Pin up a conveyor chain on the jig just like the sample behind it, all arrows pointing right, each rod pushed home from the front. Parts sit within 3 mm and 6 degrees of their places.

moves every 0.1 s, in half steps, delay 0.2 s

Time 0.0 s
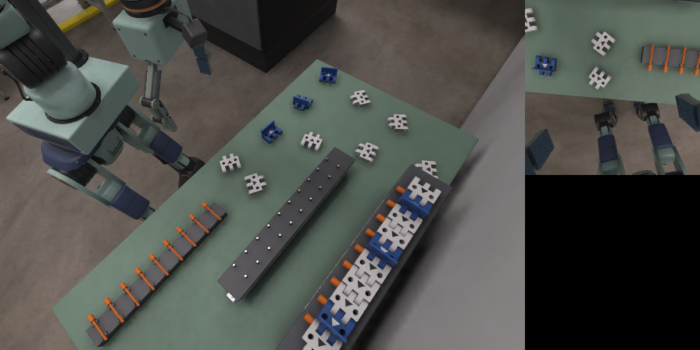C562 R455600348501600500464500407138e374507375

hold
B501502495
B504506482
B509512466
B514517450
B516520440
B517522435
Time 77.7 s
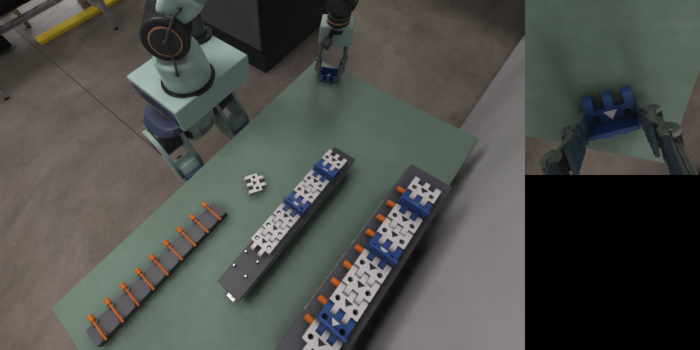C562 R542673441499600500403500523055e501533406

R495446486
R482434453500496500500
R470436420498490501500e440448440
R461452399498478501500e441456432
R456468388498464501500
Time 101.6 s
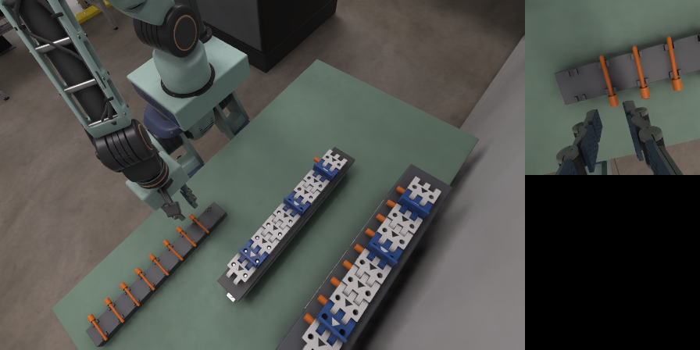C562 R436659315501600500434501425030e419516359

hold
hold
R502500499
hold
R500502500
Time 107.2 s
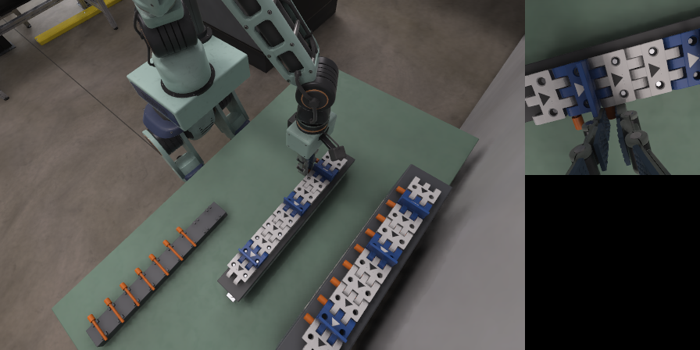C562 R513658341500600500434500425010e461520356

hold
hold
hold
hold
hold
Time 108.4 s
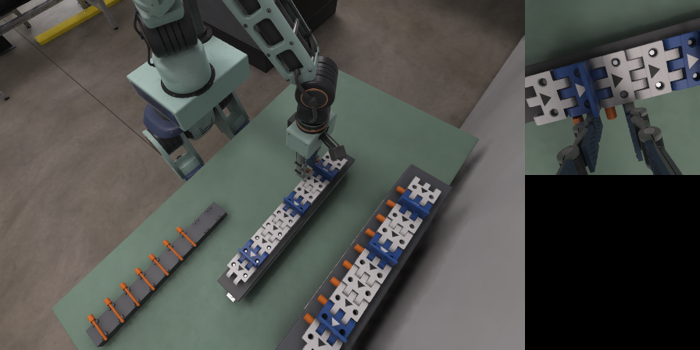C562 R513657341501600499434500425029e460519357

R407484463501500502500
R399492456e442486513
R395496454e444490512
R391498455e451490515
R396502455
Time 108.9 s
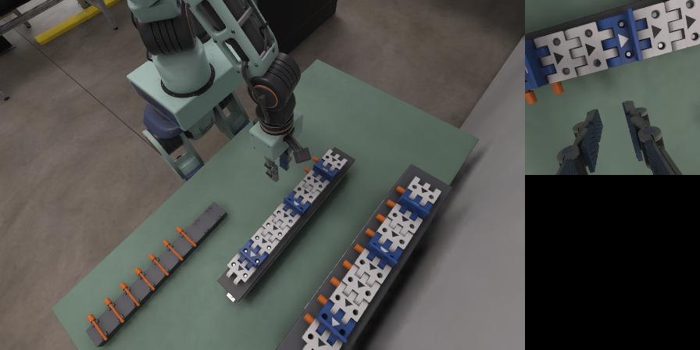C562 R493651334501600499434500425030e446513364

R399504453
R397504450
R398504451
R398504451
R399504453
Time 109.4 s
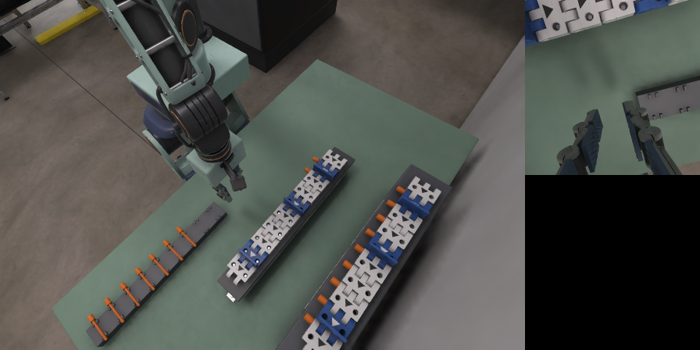C562 R464651322501600500434501425030e434511366

R397508453
R399514456e449516479
R419522466
R442530476
R469536486
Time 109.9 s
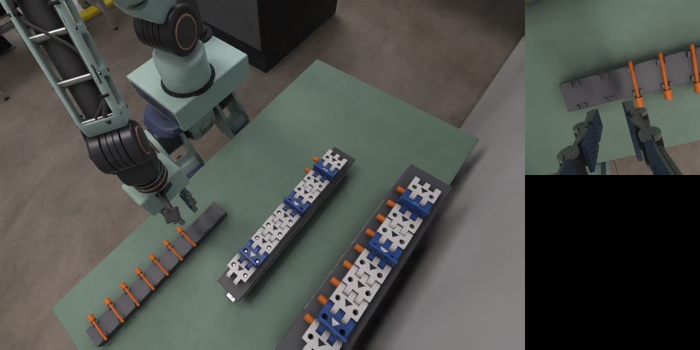C562 R436653309501600500434501425030e421515361

R491536494
R502522499
R503510500
hold
hold
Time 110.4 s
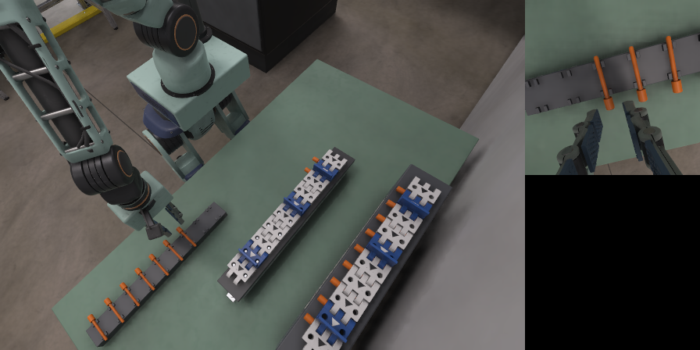C562 R428662305500600500434500425029e416520354

hold
R501508502
R502516503
R502520503
R501522502
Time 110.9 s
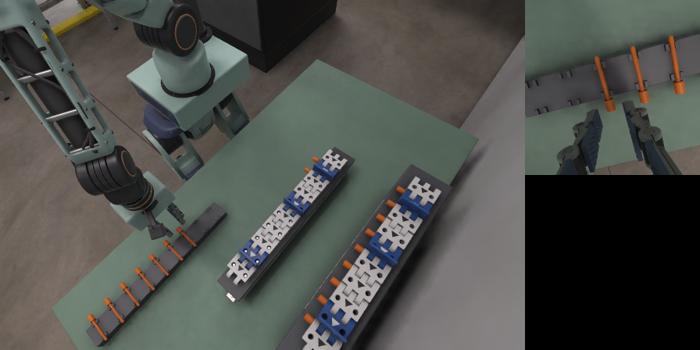C562 R429663306500600500434500425030e417520353

R501520502
R498518501500500500471
R498512501
hold
hold
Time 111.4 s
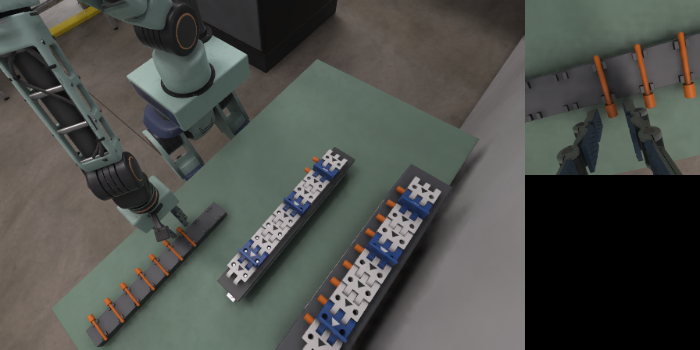C562 R429669306500600500434500425027e417523349

R500500500
hold
hold
R504480502
R512462509
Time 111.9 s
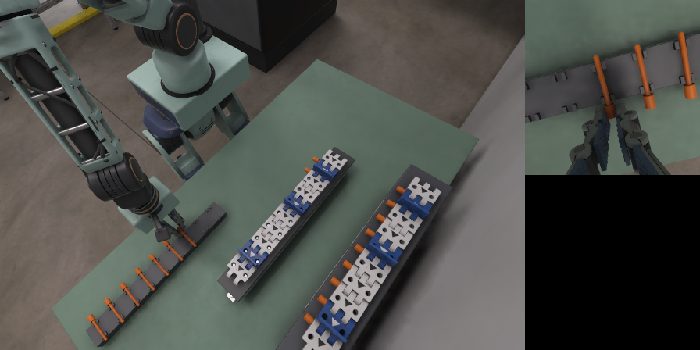C562 R429669306500600500434500425010e417523349

R535460526
R560470543
R581480557
R592488566
R598496564
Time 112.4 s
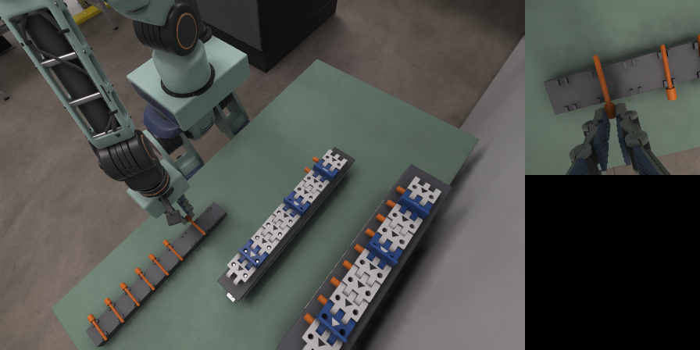C562 R438661313500600499434499425010e422517356

R602502559
R607502555
R606500551e546500501
R603500557e544500505
R595498563e544500512
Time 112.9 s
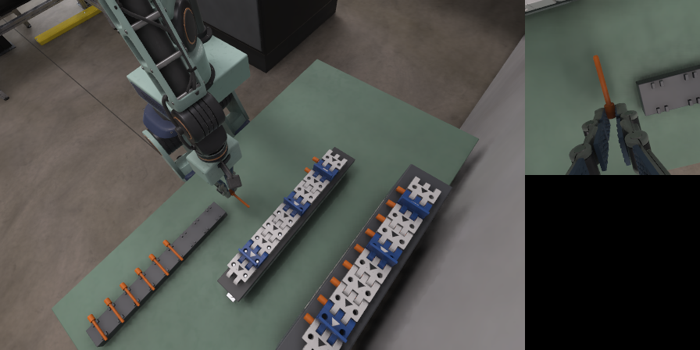C562 R466660329499600499434499425010e438513362

R581494561e538498517
R563492553e528496514
R545496536
R533500520
R527502502
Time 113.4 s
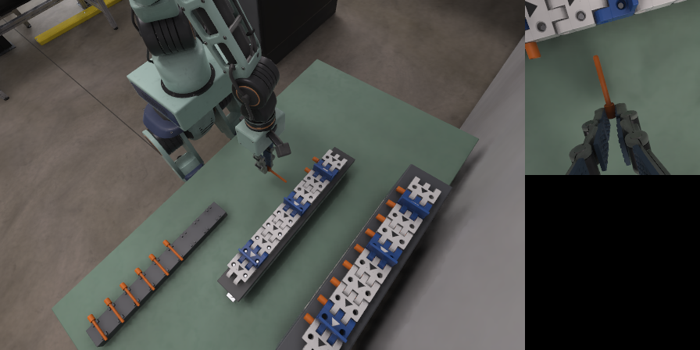C562 R488658345500600499434499425010e449512365

R522500489
R516500488
R508500494
R503500498
hold
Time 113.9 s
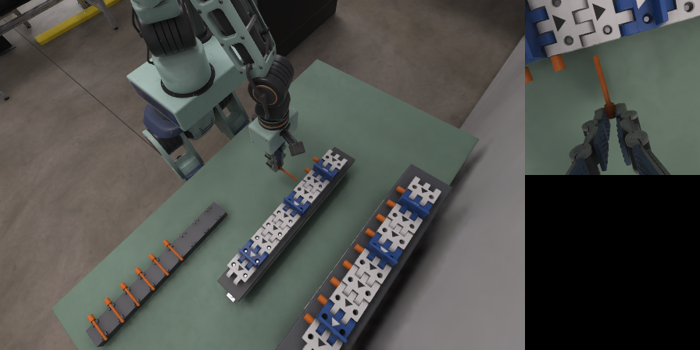C562 R494659345500600500434500425010e453514364

hold
R502502496
R505504494
R510502490
R514498489
R519498486
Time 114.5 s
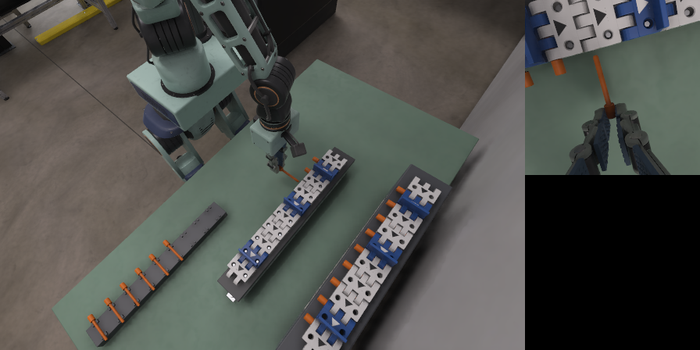C562 R495659344500600500434500425010e453514362

R526500481
R528500477
R531500474
R530500477
R526500478
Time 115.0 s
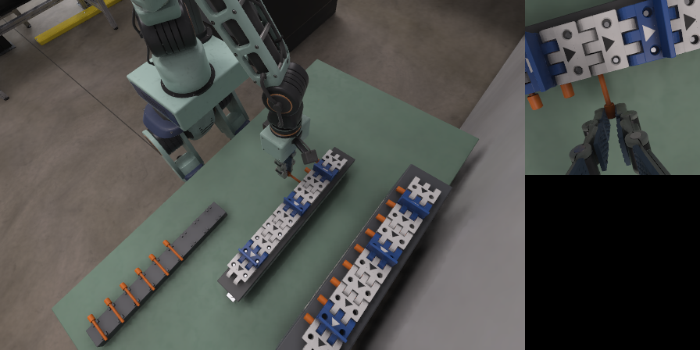C562 R501659339500600500434500425010e456516359

R520500483
R514500489499500498500
hold
R503500498
hold
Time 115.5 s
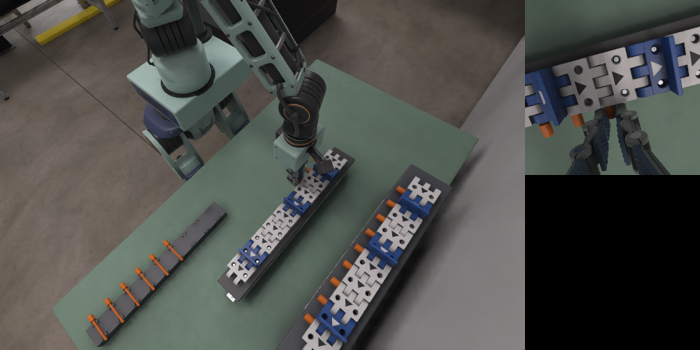C562 R507659334500600500434500425010e458519355

hold
R503500498500500500520
hold
hold
hold
hold
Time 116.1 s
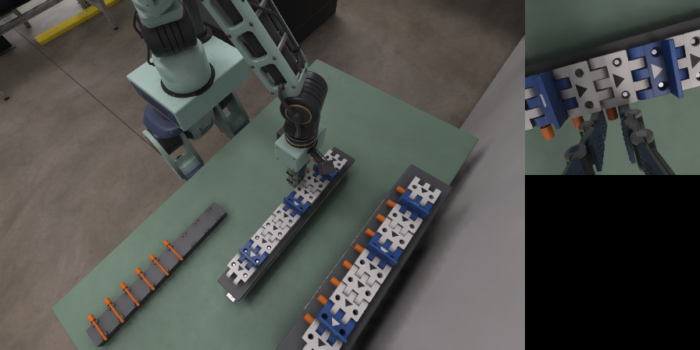C562 R507659333500600500434500425024e459519355

hold
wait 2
R491478504
R478456504
R448452494
R422464483
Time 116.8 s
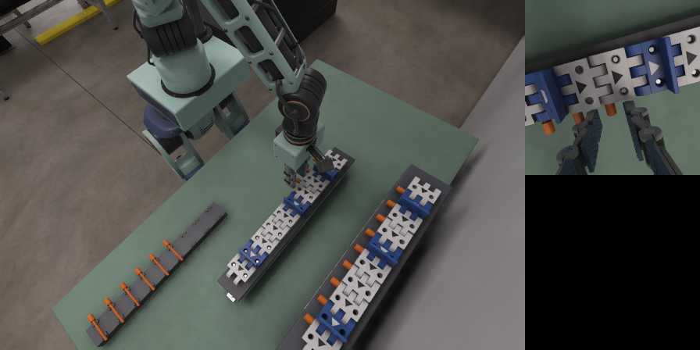C562 R506656334500600500434500425030e457518357

R406478468
R399490459
R394500449
R396506448e455500494
R396508448
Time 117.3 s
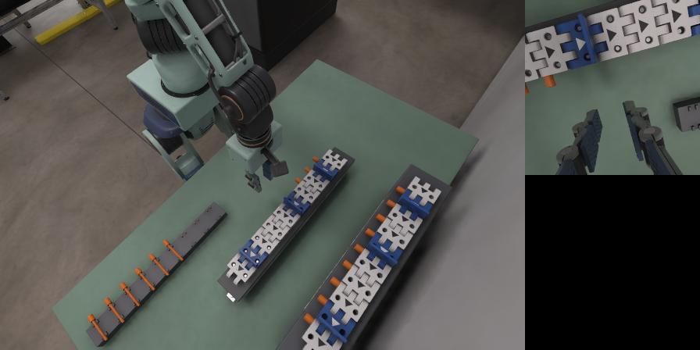C562 R483649327501600500434500425030e444511366

R393512451
R401512455
R402510453
R400508450
R397506450498498501500
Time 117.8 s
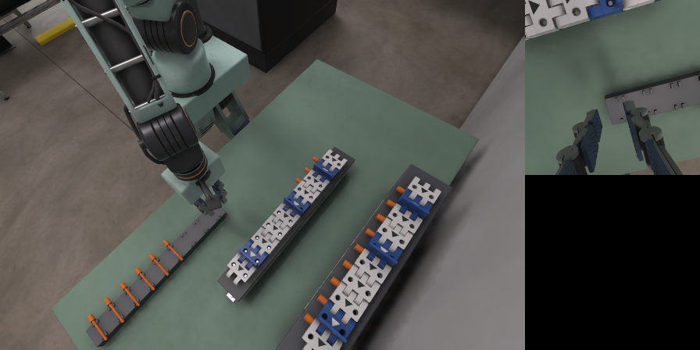C562 R454651313501600500434501425030e432512363

R398510454
R406516458e452522476
R421524465
R440530473
R469532486
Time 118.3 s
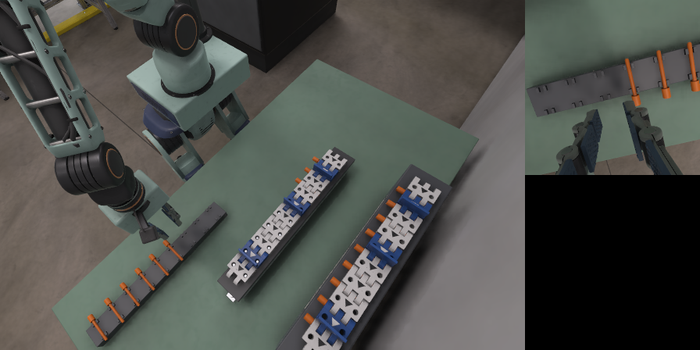C562 R427655301501600500434501425030e419517357

R491532492
R499522496
hold
R500500500
hold
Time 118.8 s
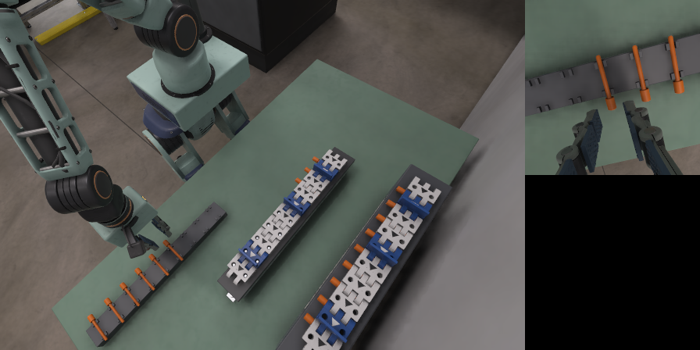C562 R421662298501600500434500424030e414522351

hold
R503508500
R503518500
R501522502
R500522500500502500500
R502520499
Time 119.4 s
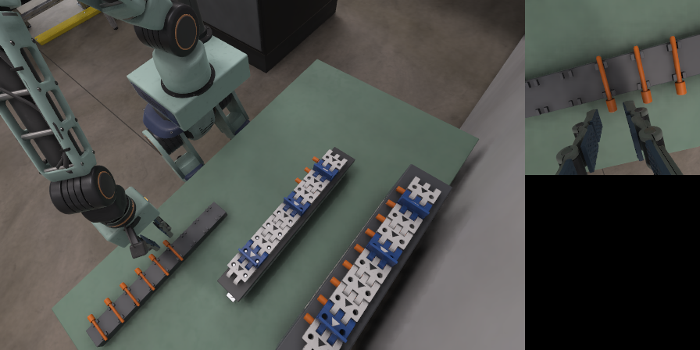C562 R421664298500600499434500424030e414523349

R502518499500500500470
R500512500
R497504500
hold
hold
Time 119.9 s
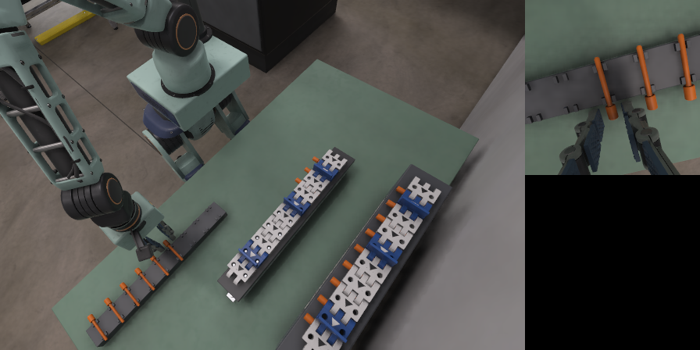C562 R422669298500600500434500425020e414526346

hold
R502482503
R509466508
R531464524
R557472539
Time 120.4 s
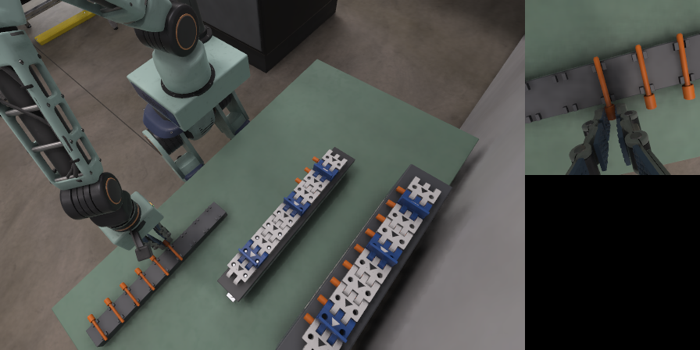C562 R422668298501600500434500425010e414525347

R578480554
R587488562
R595494566
R598496567
R597498569
